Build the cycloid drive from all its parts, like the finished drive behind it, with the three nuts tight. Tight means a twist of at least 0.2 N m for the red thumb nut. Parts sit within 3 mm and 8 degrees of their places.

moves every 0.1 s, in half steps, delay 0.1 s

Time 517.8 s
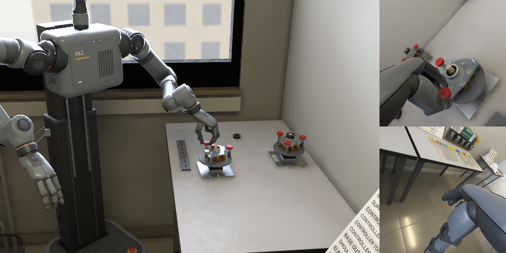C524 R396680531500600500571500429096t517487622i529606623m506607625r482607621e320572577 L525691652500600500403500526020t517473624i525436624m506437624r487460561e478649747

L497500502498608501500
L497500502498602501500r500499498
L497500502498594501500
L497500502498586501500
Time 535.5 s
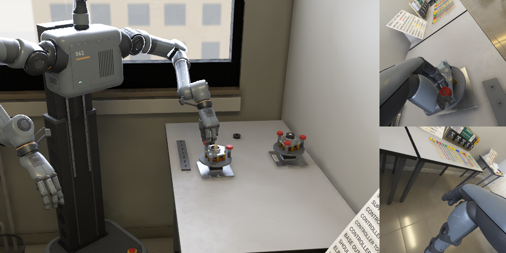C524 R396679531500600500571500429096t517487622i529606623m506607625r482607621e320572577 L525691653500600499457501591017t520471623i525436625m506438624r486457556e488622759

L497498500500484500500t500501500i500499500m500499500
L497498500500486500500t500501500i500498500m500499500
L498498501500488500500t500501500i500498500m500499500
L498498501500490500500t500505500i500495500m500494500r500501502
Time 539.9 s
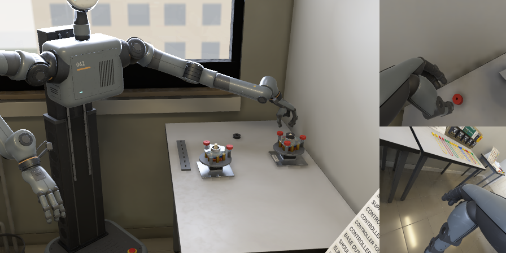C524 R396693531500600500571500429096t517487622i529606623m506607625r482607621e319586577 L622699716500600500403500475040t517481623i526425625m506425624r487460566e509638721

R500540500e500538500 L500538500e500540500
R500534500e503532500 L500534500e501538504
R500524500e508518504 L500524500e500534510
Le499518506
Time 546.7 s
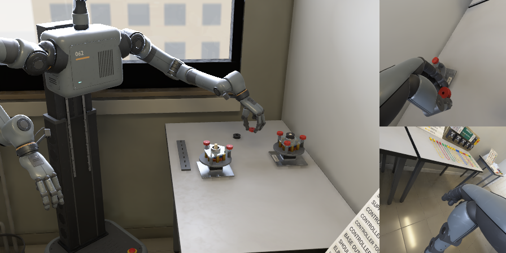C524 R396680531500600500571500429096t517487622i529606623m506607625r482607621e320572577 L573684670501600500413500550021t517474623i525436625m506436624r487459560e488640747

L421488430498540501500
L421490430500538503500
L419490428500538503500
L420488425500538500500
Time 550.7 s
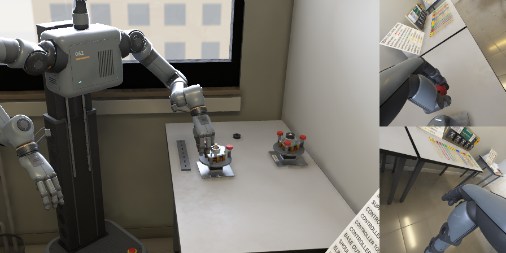C524 R396680531500600500571500429096t517487622i529606623m506607625r482607621e320572577 L517684616502600498461503592011t517468623i525441625m506440624r487459561e490650728

L480544477501494502500
L491556492501494502500i500501500
L497562500501494502500
L500564503498494501500
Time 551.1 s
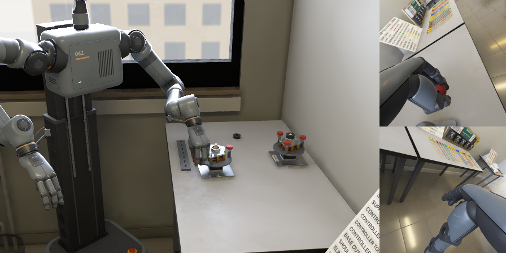C524 R396680531500600500571500429096t517487622i529606623m506607625r482607621e320572577 L513695612501600500456501590010t517468623i525442624m506440624r487459561e486655723

L501562502498494501500
L500562500501496502500
L500554500
L500546500500498500500
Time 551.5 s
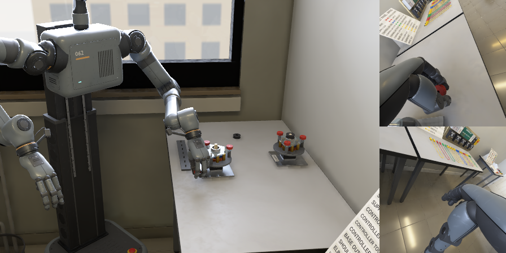C524 R396679531500600500571500429096t517487622i529606623m506607625r482607621e320572577 L513708612500600500453500588010t517468623i525442624m506440624r487459561e482658722

L500534500
L500522503i500501500
L498512501
L500504500
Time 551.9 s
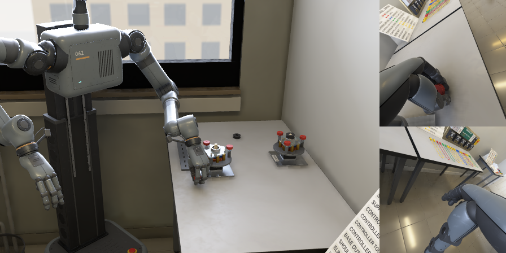C524 R396679531500600500571500429096t517487622i529606623m506607625r482607621e320572577 L514714612500600500453500588007t517466622i524443624m506441624r487459561e480660721

Lt499503501i500499501m500499501r500501502
Lt499498501i500503501m500503501r500501505
Li500504500
Lt500496500i499506499m500505500r500500503
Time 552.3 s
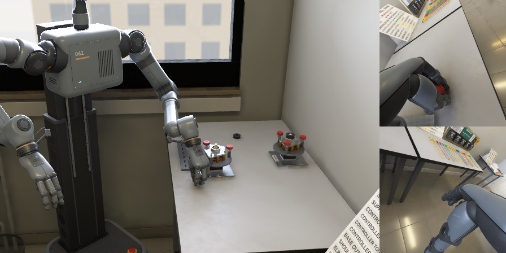C524 R396680531500600500571500429096t517487622i529606623m506607625r482607621e320572577 L514715612500600500453500588006t516466623i524444625m506442625r487460565e480660721

Lt500495500m500506500
L501500502i500502500
Lt500496500
Lt501498499m500502499
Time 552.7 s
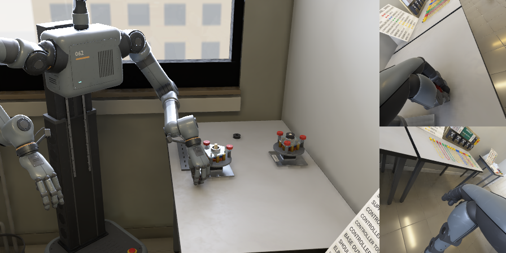C524 R396680531500600500571500429096t517487622i529606623m506607625r482607621e320572577 L514715612500600500453500588000t516462624i524448625m506448625r487460567e480660721

Lt501496499i500503499m500502499r500500498
Lm500502499r500500497
Lr500500497
Lr500500497
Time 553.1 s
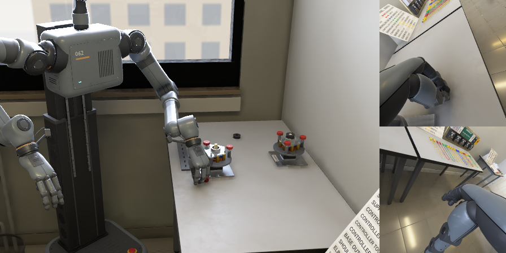C524 R396680531500600500571500429096t517487622i529606623m506607625r482607621e320572577 L514715612500600500453500588000t517460623i524448625m506450624r487460564e480660721

Lt500496499
Lr500499498
hold
Lt501497499
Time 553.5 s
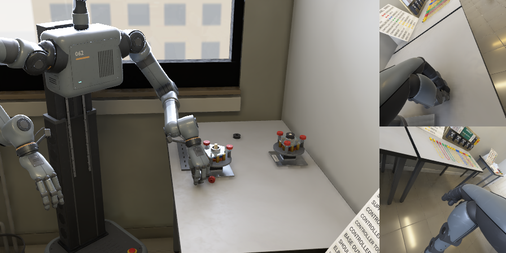C524 R396680531500600500571500429096t517487622i529606623m506607625r482607621e320572577 L514715612500600500453500588000t516460623i524448625m506450624r487459561e480660721

hold
hold
hold
hold
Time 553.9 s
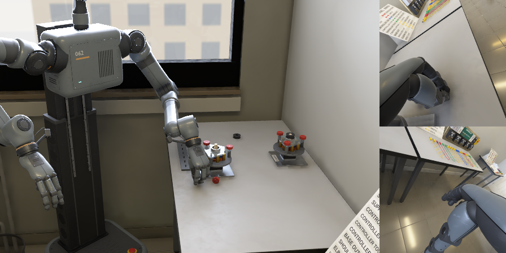C524 R396680531500600500571500429096t517487622i529606623m506607625r482607621e320572577 L514715612500600500453500588000t517460623i524448625m506450624r487459561e480660721

hold
hold
hold
hold
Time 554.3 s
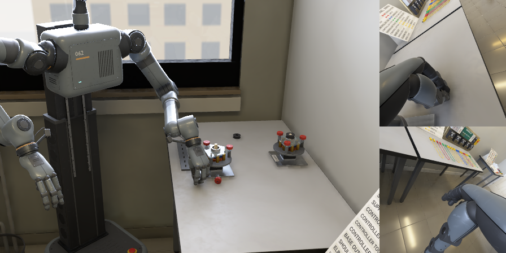C524 R396680531500600500571500429096t517487622i529606623m506607625r482607621e320572577 L514715612500600500453500588000t517460623i524448625m506450624r487459561e480660721

hold
L499490496
L501478492t500501500i500498500m500497500r500500501
L509466488500502500500t500512500i501487501m500485501r500501503
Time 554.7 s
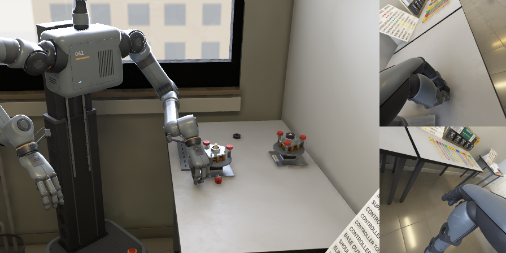C524 R396679531500600500571500429096t517487622i529606623m506607625r482607621e320572577 L514713612500600500453500588000t517460623i524448625m506450624r487459561e480660721

L517462489500504500500t500523501i502479502m500477501r500501505
L531468491500504500500t500523500i502480500m500476500
L545480496500504500500i501485499
L553492500500504500500r500500501
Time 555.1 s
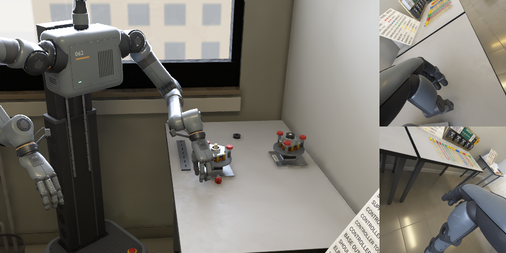C524 R396680531500600500571500429096t517487622i529606623m506607625r482607621e320572577 L519707610500600500455500589040t517482624i526427626m506425625r487460566e484657719

L554498501500504500500
L552500503500504500500
L552500503500504500500
L551500504499504498500
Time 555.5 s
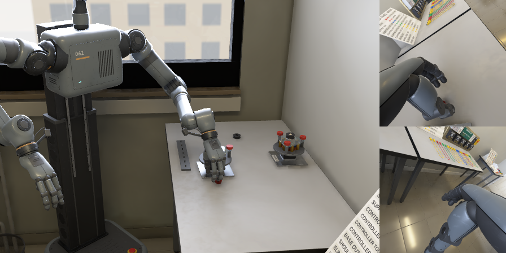C524 R396680531500600500571500429096t517487622i529606623m506607625r482607621e320572577 L530706610500600500458500591048t517486623i526421625m506421625r487460567e489654717

L547502502499504498500
L534502502
L524500502
L511498501500500500500
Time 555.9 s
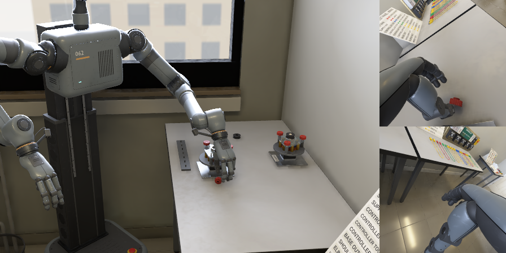C524 R396680531500600500571500429096t517487622i529606623m506607625r482607621e320572577 L539706611500600499460501592048t517486623i526421625m506421625r487460567e493651715

hold
L500500500
hold
L500502500
L500508500
L500514500
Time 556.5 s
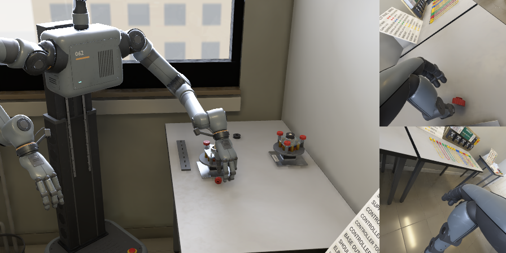C524 R396680531500600500571500429096t517487622i529606623m506607625r482607621e320572577 L540706611500600499460501592048t517486623i526421625m506421625r487460567e494650715

L500518500
L500518500
L499514496
L497508490
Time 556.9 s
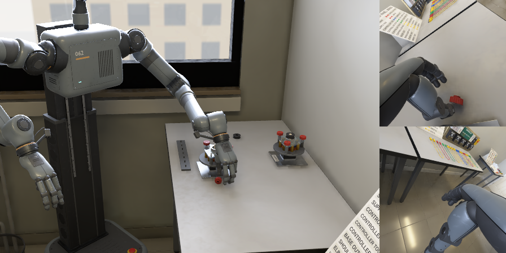C524 R396680531500600500571500429096t517487622i529606623m506607625r482607621e320572577 L540710611500600500460500592048t517486623i526421625m506421625r487460567e493651714

L495502486
L495498484
L495498484500502500500
L495496486500500500500
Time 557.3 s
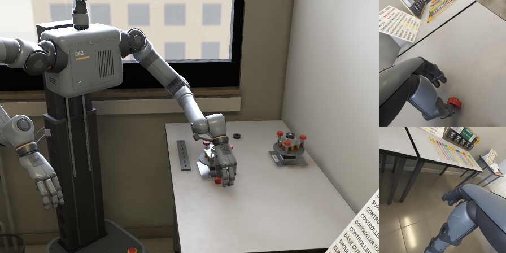C524 R396680531500600500571500429096t517487622i529606623m506607625r482607621e320572577 L539711608500600500460500592048t517486623i526421625m506421625r487460567e493652711

L494490495500494500500
L492484503500486500500t500496500i500503500m500503500e496504508
L486488511500480500500i500502500m500501500
L481494515500476500500t500494500i500503500m500502500r500500498
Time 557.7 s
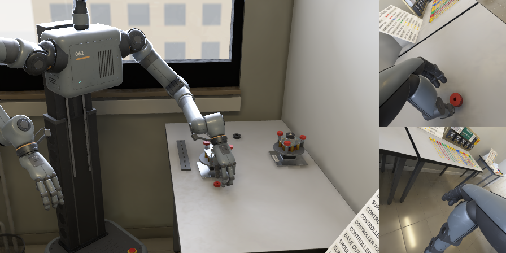C524 R396680531500600500571500429096t517487622i529606623m506607625r482607621e320572577 L538709606500600500456500590047t517485624i526422625m506421625r487460567e492652711

L480498513500480500500t500499500i500501500r500500501
L483500511500486500500t500496500i500503500m500503500r500500499
L490500507500492500500t500501500i500501500m500501500r500500501
L497500502
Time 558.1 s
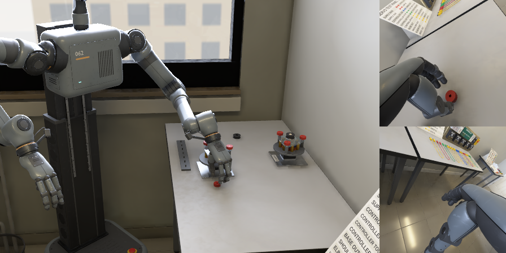C524 R396679531500600500571500429096t517487622i529606623m506607625r482607621e320572577 L534708609500600499443500582040t517481624i526425625m506424625r487460566e488656714

Li500499500
hold
L500502500t500498500i500501500m500502500
L502512499t500496500i500503500r500500499
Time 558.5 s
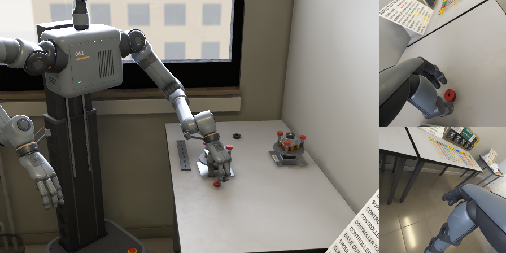C524 R396679531500600500571500429096t517487622i529606623m506607625r482607621e320572577 L533708609500600499442501582041t517482624i526425625m506424625r487460567e487656714

L504526495t500499500i500501500r500501500
L504532495r500500501
L500528497t500501500r500500501
L500516500500500500500
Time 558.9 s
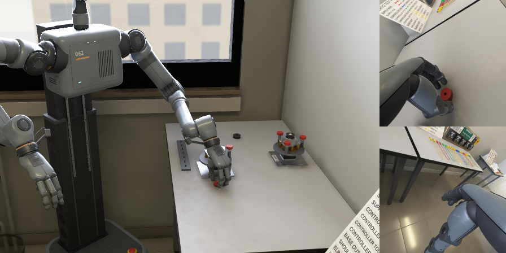C524 R396680531500600500571500429096t517487622i529606623m506607625r482607621e320572577 L534713609500600500442500582037t517480624i526426625m506426625r487460567e487657712

hold
L500500500
Lt500497500i500504500m500503500
Lt500495500i499506500m500505500
Li499506500m500505500
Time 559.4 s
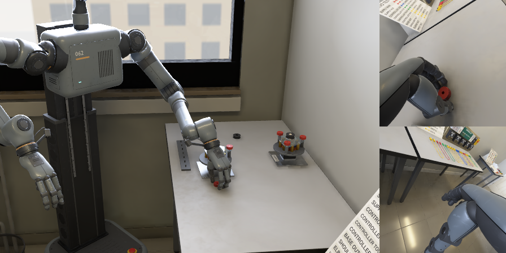C524 R396679531500600500571500429096t517487622i529606623m506607625r482607621e320572577 L534715609500600500442500582036t517480624i526427625m506427625r487460567e486657712

Lt500496500i499506500m500505500
Lt500496500i499506500m500505500
Lt500496500i499506500m500505500
Lt500501500i500502500m500505500
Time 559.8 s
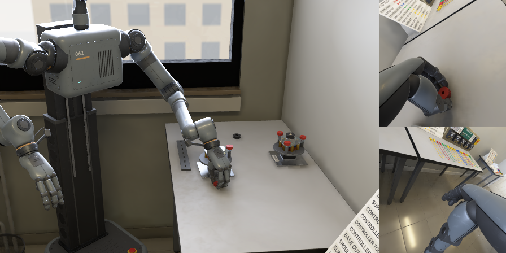C524 R396680531500600500571500429096t517487622i529606623m506607625r482607621e320572577 L534715609500600500442500582024t517474624i525435625m506434625r487460567e486657712

Li500501499m500503500
Lt501494499i500504499m500501499r500500499
Lt501491498i500505499r500500497
Lt501493498i500504499
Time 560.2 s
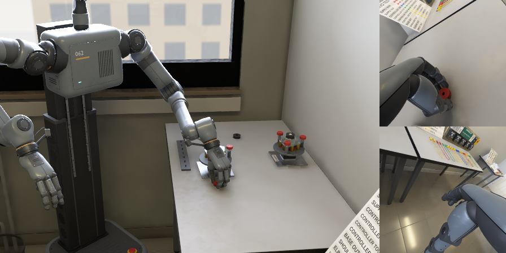C524 R396680531500600500571500429096t517487622i529606623m506607625r482607621e320572577 L534715609500600500442500582022t516475624i525437625m506437625r487460567e486657712

Lt501494499r500500497
Lm500502499r500500497
Lr500500497
Lr500499498
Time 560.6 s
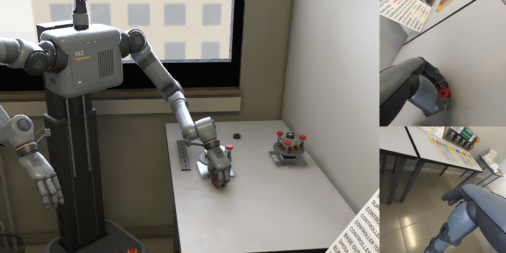C524 R396680531500600500571500429096t517487622i529606623m506607625r482607621e320572577 L534715609500600500442500582021t516474623i525437625m506436624r487460563e486657712

L500498500r500499498
L500492500t501493499
L500484500r500499499
L500474503
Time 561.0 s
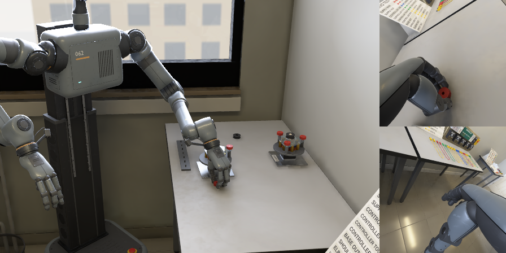C524 R396680531500600500571500429096t517487622i529606623m506607625r482607621e320572577 L534714609500600500442500582021t516474624i525437625m506436624r487459560e486657712

L499464506500496500500i500505499r500500499
L497446512501480502500r500500499
L493430520501462502500
L491422525500450500500
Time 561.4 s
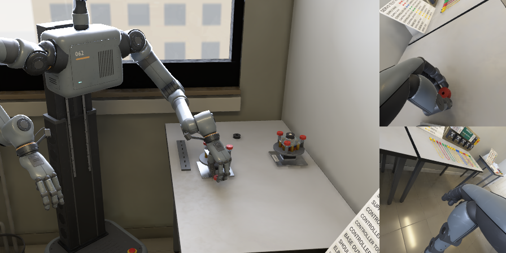C524 R396680531500600500571500429096t517487622i529606623m506607625r482607621e320572577 L534706610500600500437500578021t516474624i525437625m506436624r487458559e487657714

L491422527502444499500t501493498
L490426533502442499500r500500499e486510488
L489432539502442499500e487510487
L486454551501446502500e481512495
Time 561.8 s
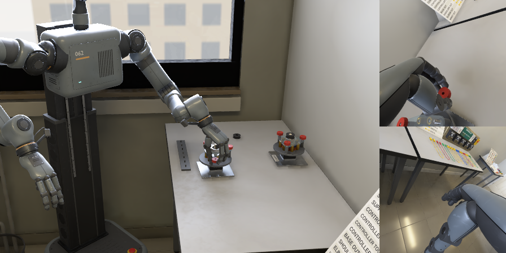C524 R396680531500600500571500429096t517487622i529606623m506607625r482607621e320572577 L532690616500600499412500548021t516473623i525437625m506436624r487458559e483659713

L484478558501454502500
L489502544503472500500
L494518522502488499500
L498518507
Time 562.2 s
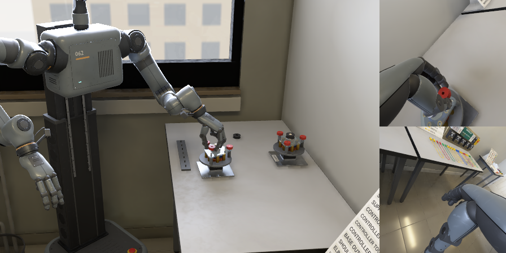C524 R396679531500600500571500429096t517487622i529606623m506607625r482607621e320572577 L529684626500600499402500518021t516473623i525437625m506436624r487458558e478662714

hold
hold
hold
hold
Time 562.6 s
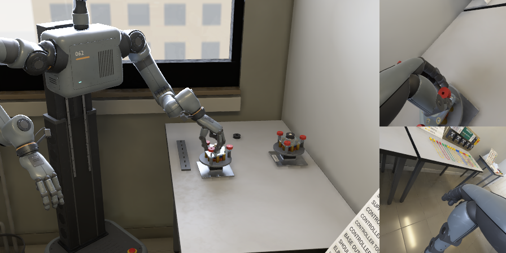C524 R396680531500600500571500429096t517487622i529606623m506607625r482607621e320572577 L528686627500600500401500517021t516473623i525437625m506436624r487458558e477662715

L498500501499500498500
L497500500496500495500
L497502500
L498502501
L500506500
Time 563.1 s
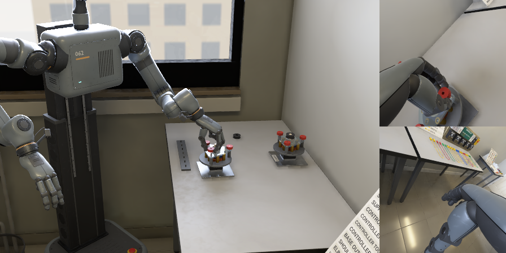C524 R396680531500600500571500429096t517487622i529606623m506607625r482607621e320572577 L528686627502600498401503517021t516473623i525437625m506436624r487458558e476663716

L500508500
hold
hold
hold
